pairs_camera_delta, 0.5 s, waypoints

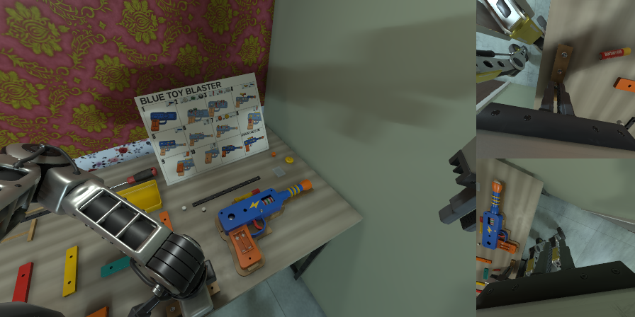R 322 86 281, 0 71 71, 89 32 -32, 15. L -87 295 424, 0 71 71, -46 -63 63, 8. Base. Head 12 45. Camera 547, 0 -71 -71

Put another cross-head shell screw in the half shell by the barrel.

L: position x=+1 y=-14 z=-12 rotation rx=+0.1 ry=-0.4 rz=-0.4 grip=-2 | base forward=+0 left=+0 turn_left=+0.0
